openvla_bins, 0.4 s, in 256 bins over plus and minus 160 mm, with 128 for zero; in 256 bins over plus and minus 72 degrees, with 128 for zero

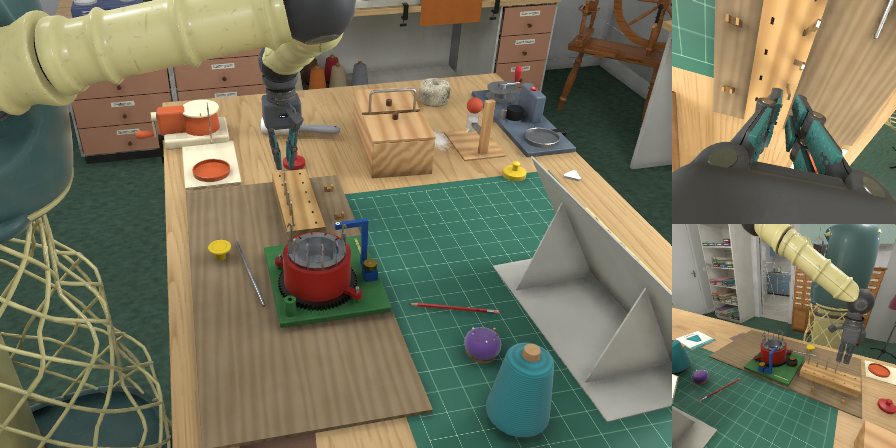R -119 -152 1550, 0 81 58, -98 12 -17, 16. Base. Camera 919, 0 -81 -58

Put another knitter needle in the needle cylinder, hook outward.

126 145 141 128 128 128 36 128 128 128
